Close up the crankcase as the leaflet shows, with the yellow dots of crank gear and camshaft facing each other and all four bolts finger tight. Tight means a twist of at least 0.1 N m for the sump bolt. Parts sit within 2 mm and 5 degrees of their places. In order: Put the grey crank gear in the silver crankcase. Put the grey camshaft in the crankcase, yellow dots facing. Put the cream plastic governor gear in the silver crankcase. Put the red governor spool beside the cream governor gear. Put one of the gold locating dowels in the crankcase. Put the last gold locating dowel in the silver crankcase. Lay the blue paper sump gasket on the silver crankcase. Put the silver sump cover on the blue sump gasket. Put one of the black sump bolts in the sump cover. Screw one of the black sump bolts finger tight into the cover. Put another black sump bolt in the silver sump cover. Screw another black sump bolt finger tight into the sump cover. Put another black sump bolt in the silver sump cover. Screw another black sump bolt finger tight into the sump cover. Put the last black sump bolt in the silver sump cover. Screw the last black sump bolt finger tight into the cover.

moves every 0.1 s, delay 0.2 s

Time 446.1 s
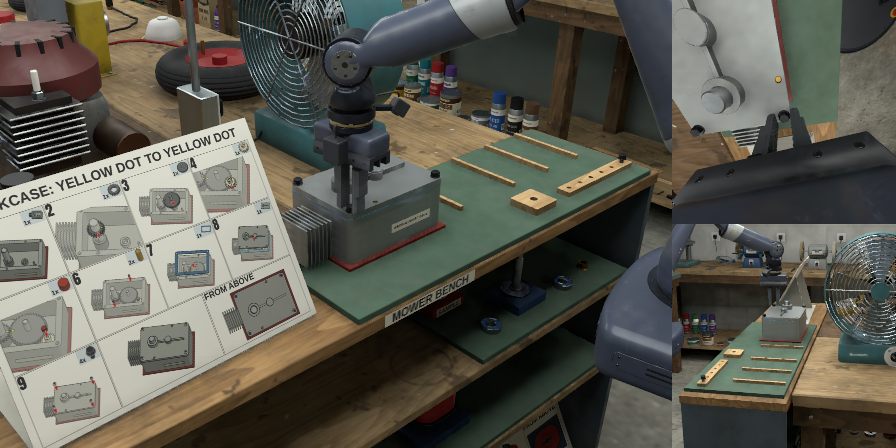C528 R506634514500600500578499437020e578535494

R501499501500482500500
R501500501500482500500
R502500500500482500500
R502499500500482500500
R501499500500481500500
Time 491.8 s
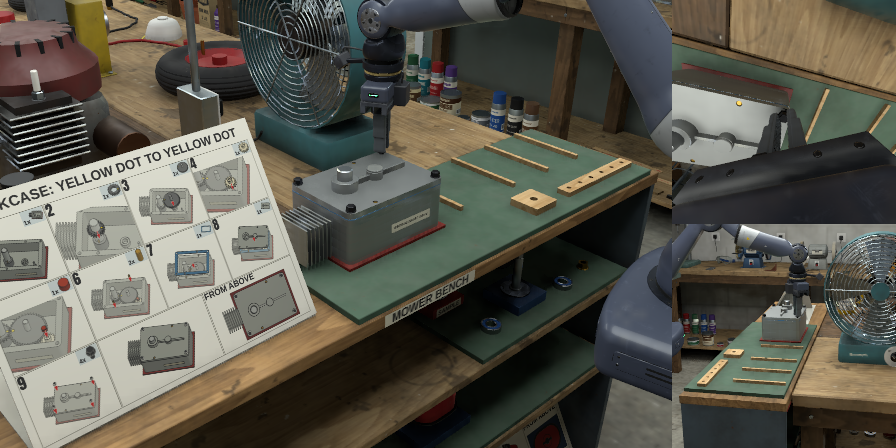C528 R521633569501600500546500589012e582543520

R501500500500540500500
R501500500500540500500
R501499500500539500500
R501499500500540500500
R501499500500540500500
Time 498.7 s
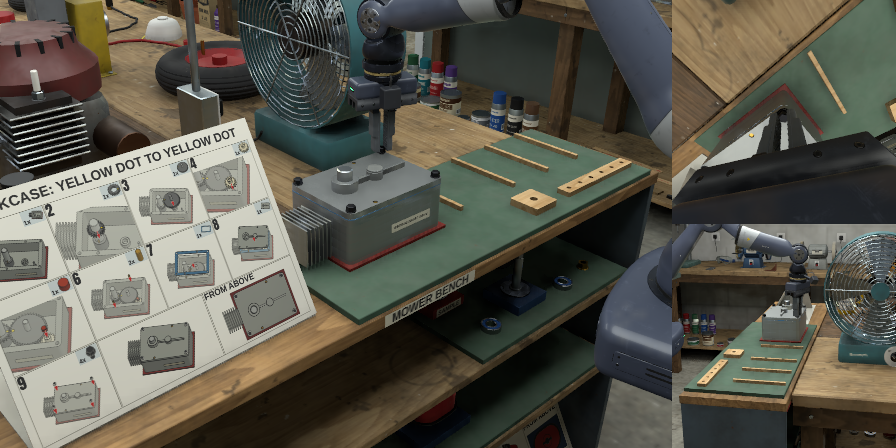C528 R521633569501600499598500519012e582543521

R501499500500540500500
R501499500500540500500
R501499500500540500500
R501499500500539500500
R501499500500539500500
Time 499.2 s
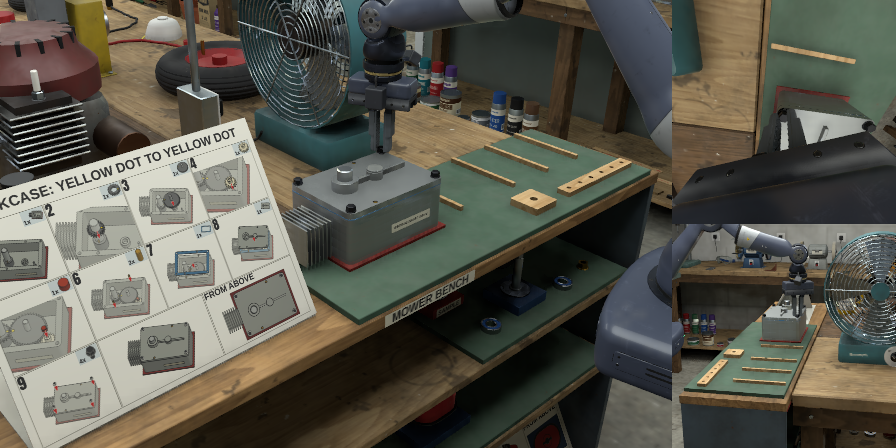C528 R521633569500600499585499447012e582543521

R501499500500540500500
R501499500500540500500
R501499500500539500500
R501499500500540500500
R501499500500540500500
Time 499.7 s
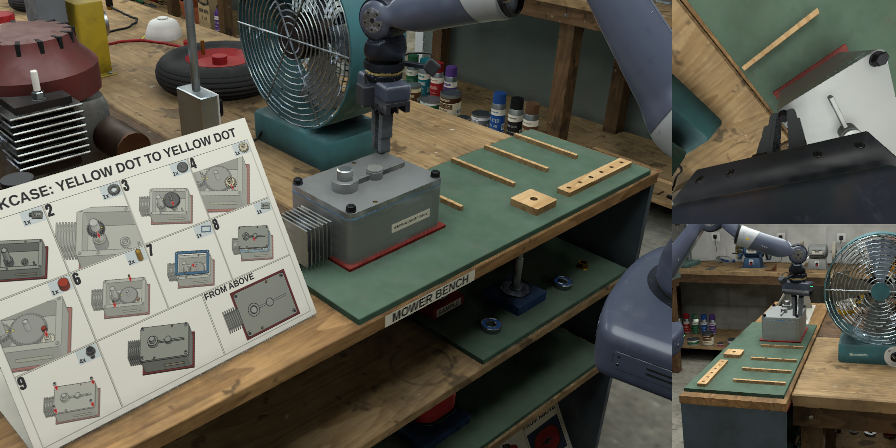C528 R521633569499600499526499404012e582542520

R501499500500531500500
R501499500500514500500
hold
R501499500500500500500
hold
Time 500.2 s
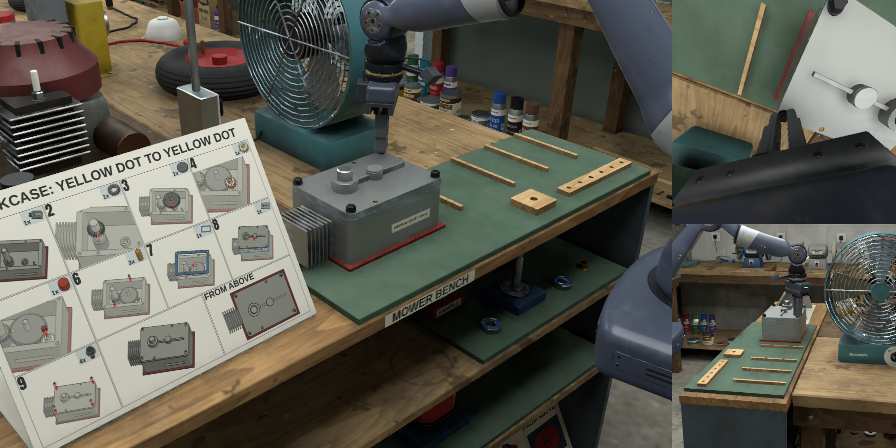C528 R521633570499600499484499401012e582542520

R501499500500500500515
R501499500500500500508
hold
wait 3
R501499499500486500500
R501499499500463500500
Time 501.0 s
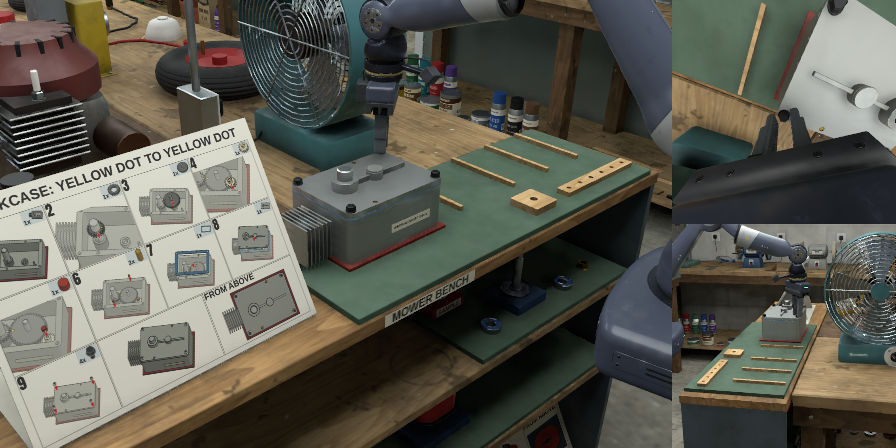C528 R521633570499600499483499401020e582542520

R502499499500447501500
R502499500500441501500
R501499500500440500500
R501500499500441500500
R501500499500441500500
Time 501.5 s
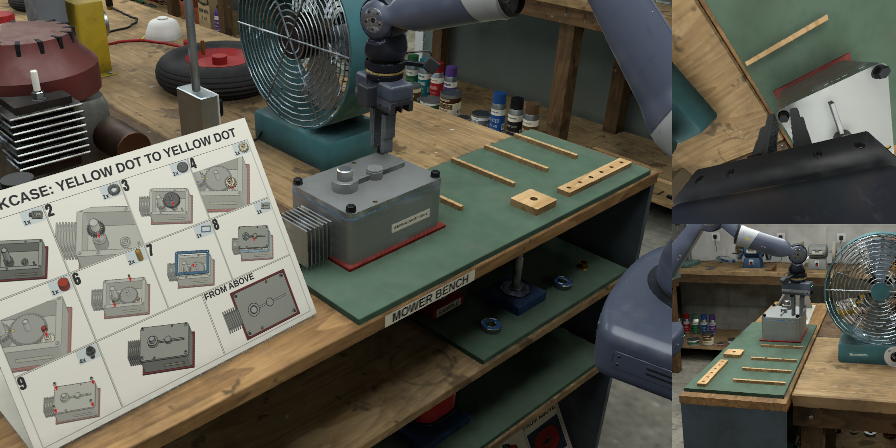C528 R521633569500600499569499428020e582543521

R502499500500440500500
R501499500500439500500
R502499500500440500500
R502499499500441500500
R501499499500441500500
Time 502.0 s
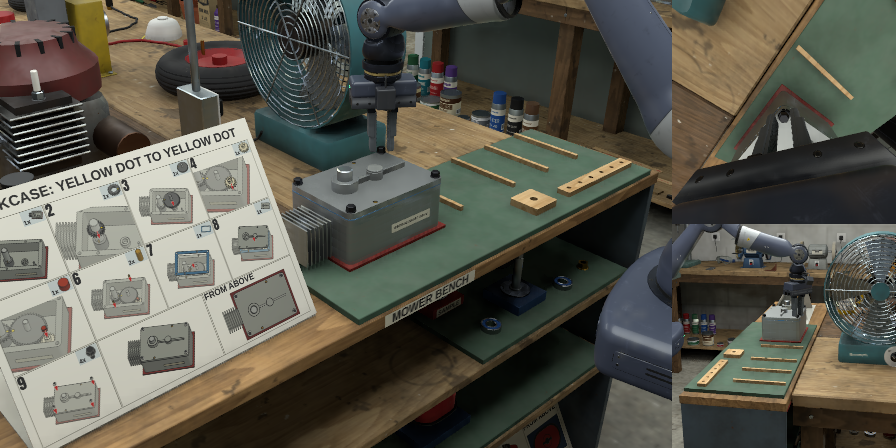C528 R521633569501600499595499531020e582543521

R501499500500440500500
R501499500500440500500
R501499500500454500500
R501499500500477500500
hold
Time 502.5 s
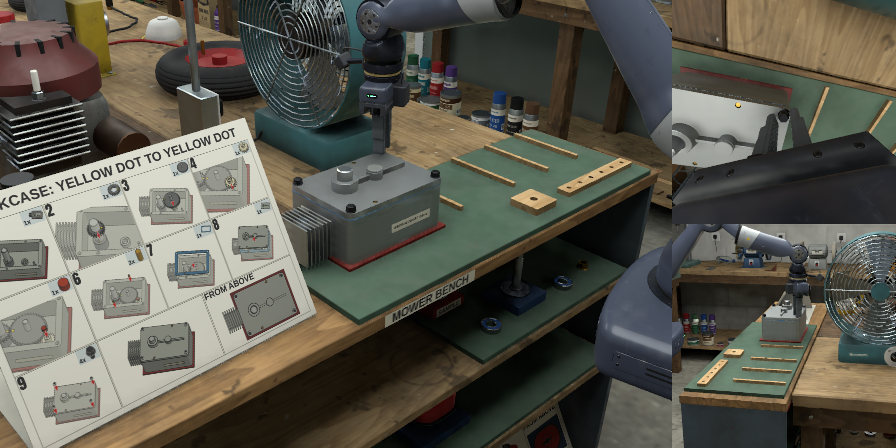C528 R521633569501600500522499598020e582543520

hold
R501499499
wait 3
R501499500500500500493
hold
hold
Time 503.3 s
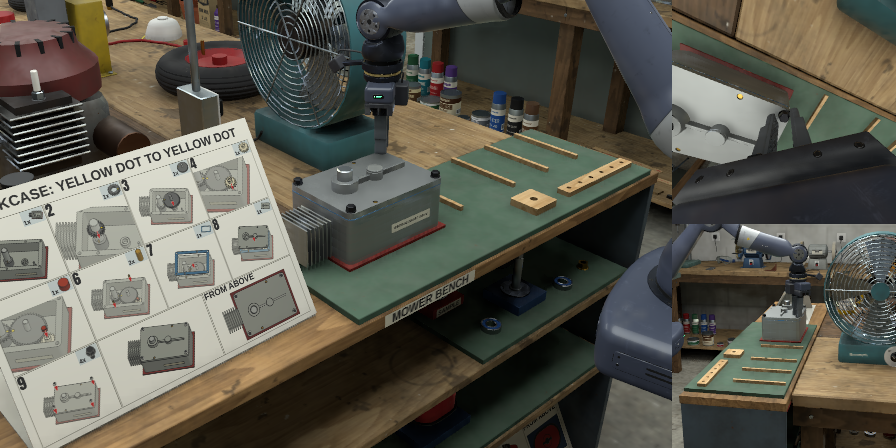C528 R521633569501600500516499599020e581543520

R501500500500500501495
hold
hold
hold
hold
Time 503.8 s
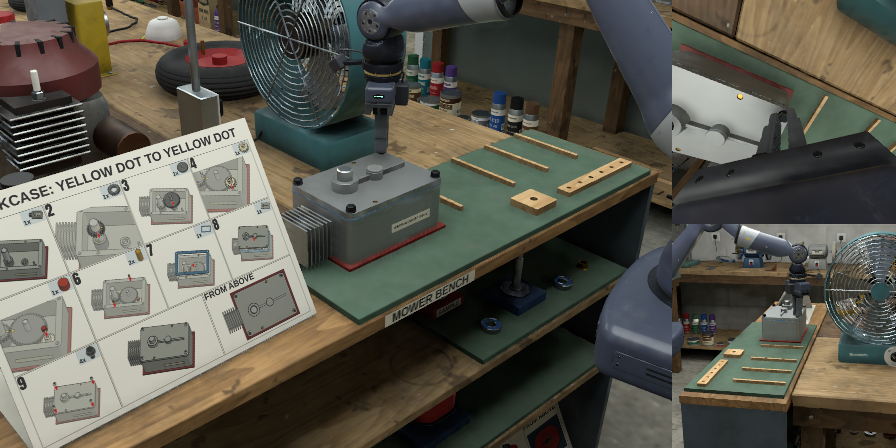C528 R521633569501600500516500599012e582543520

R501499499
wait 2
R501499499500509500500
R501499499500525500500
R501499499500536500500
R501499499499539500500
R501499499499539500500
R501499499500539500500
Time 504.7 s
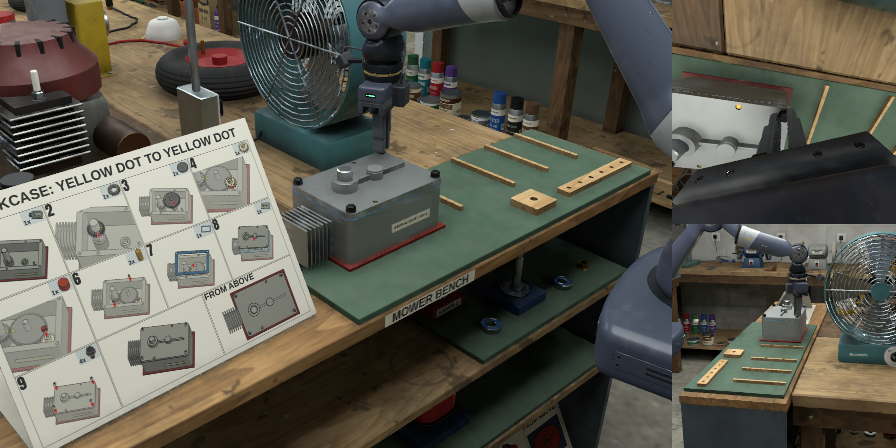C528 R521633569501600500553500585012e582543520

R501499499500540500500
R501499500500540500500
R501499500500539500500
R501499500500539500500
R501499500500540500500
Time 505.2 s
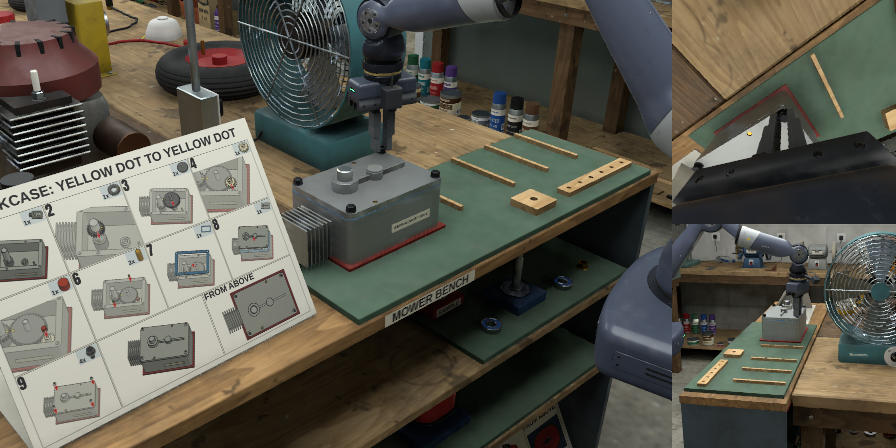C528 R521633569501600499596500526012e582543521

R501499500500540500500
R501499500500540500500
R501499500500540500500
R501499500500539500500
R501499500500539500500
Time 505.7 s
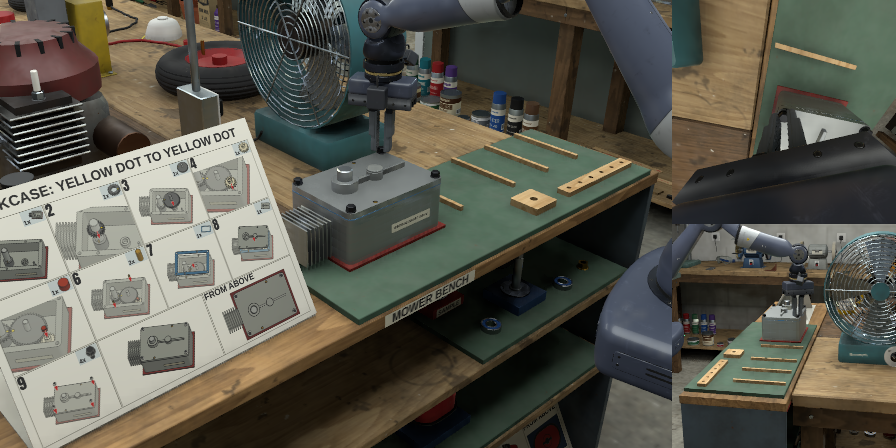C528 R521633569500600499589499453012e582543521

R501499500500540500500
R501499500500540500500
R501499500500539500500
R501499500500539500500
R501499500500540500500
